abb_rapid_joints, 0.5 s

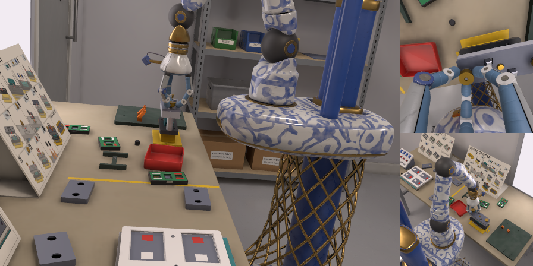R joints -17 15 -21 138 10 29 125, 363 -17 125, 0 -1 -100, -73 -68 0, 24, tips 0 -21 147, 18 10 147, -16 9 146. Torso joints 576. Base. Camera 570 1261 426, -22 -93 -29, -97 20 12
MoveAbsJ [-17.0,14.5,-21.2,137.6,9.7,28.9,125.0], vmax, fine, tool0;
g_MoveTo 24.0;
Set_thumb [0.0,-21.0,146.6];
Set_index [17.7,10.3,147.3];
Set_middle [-16.2,9.1,146.3];
Set_torso [576.2];
Set_base [0.0,0.0,0.0];

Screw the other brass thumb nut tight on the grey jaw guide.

MoveAbsJ [-4.2,14.0,-7.8,137.1,4.1,29.4,67.9], vmax, fine, tool0;
g_MoveTo 28.4;
Set_thumb [0.0,-22.7,146.6];
Set_index [19.7,10.3,146.3];
Set_middle [-18.9,10.4,146.2];
Set_base [0.1,0.0,0.0];
